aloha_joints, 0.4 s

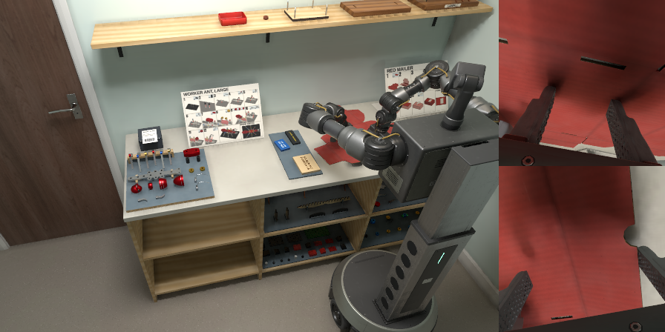R joints 100 3 -120 104 -59 -1 88, 467 -46 842, 8 1 -100, -98 -19 -8, 110. L joints 83 20 -109 81 -33 8 74, 591 20 818, 11 -58 -81, 98 18 0, 55. Torso joints 705. Base. Camera -801 983 2037, 72 -20 -66, -27 -96 0
[1.449, 0.343, -1.900, 1.420, -0.584, 0.132, 1.287, 0.50, 1.754, 0.049, -2.100, 1.815, -1.022, -0.014, 1.543, 1.00, 0.705, 0.000, 0.000, 0.000]

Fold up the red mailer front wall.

[1.428, 0.319, -1.917, 1.382, -0.584, 0.136, 1.269, 0.50, 1.779, 0.052, -2.086, 1.774, -1.031, 0.024, 1.510, 1.00, 0.704, 0.000, 0.000, 0.000]
